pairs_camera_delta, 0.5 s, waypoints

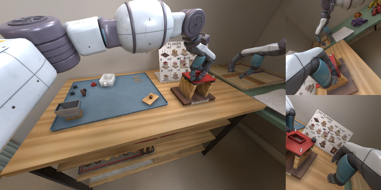R 530 -128 537, -6 71 70, -22 -69 69, 45, tips 22 25 153, 29 90 155, 6 91 154. L 280 -95 494, 0 78 62, -95 19 -24, 11, tips 21 -35 153, 24 -77 155, 9 -56 87. Camera 401, 0 -78 -62

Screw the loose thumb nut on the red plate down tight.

R: position x=+0 y=+0 z=+0 grip=-1 thumb thumb_x=+0 thumb_y=-1 thumb_z=+0 | L: position x=+0 y=+0 z=+0 grip=-11 thumb thumb_x=-2 thumb_y=-11 thumb_z=-1 index index_x=+2 index_y=+11 index_z=-3 middle middle_x=+0 middle_y=+0 middle_z=+0
